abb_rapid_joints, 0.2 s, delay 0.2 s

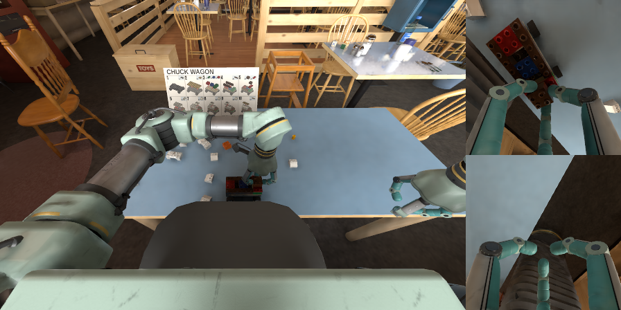R joints 98 101 -92 134 -126 117 -7, 251 -459 860, 0 0 -100, -100 0 0, 24, tips 0 -20 132, 18 10 132, -17 10 133. L joints 78 0 -84 103 -141 122 59, 368 -88 802, -3 1 -100, 100 -1 -4, 25, tips 0 17 143, 22 -7 145, -21 -6 145. Torso joints 253. Base. Head 0 52. Camera 100 -3 1282, 62 0 -79, 0 -100 0
T_ROB_R: MoveAbsJ [98.3,101.4,-92.2,133.9,-126.3,117.0,-6.5], vmax, fine, tool0;
T_ROB_R: g_MoveTo 24.1;
T_ROB_R: Set_thumb [0.0,-19.9,132.3];
T_ROB_R: Set_index [17.5,10.2,132.3];
T_ROB_R: Set_middle [-17.4,10.1,132.7];
T_ROB_L: MoveAbsJ [77.8,0.3,-83.9,102.9,-140.8,121.9,58.9], vmax, fine, tool0;
T_ROB_L: g_MoveTo 25.0;
T_ROB_L: Set_thumb [0.0,17.0,143.1];
T_ROB_L: Set_index [21.8,-7.4,144.5];
T_ROB_L: Set_middle [-20.6,-6.3,144.5];
Set_torso [253.1];
Set_base [0.0,0.0,0.0];
Set_head [0.0,51.6];

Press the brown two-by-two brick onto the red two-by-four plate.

T_ROB_R: MoveAbsJ [98.3,101.4,-92.2,133.9,-126.3,116.9,-6.5], vmax, fine, tool0;
T_ROB_R: g_MoveTo 24.4;
T_ROB_R: Set_thumb [0.0,-19.7,132.2];
T_ROB_R: Set_index [17.3,10.7,132.6];
T_ROB_R: Set_middle [-17.0,9.7,132.0];
T_ROB_L: MoveAbsJ [78.1,0.2,-83.7,103.0,-140.6,122.1,58.9], vmax, fine, tool0;
T_ROB_L: g_MoveTo 10.2;
T_ROB_L: Set_thumb [0.0,14.2,141.9];
T_ROB_L: Set_index [9.8,-5.4,140.5];
T_ROB_L: Set_middle [-8.6,-4.3,140.5];
Set_head [0.1,51.6];
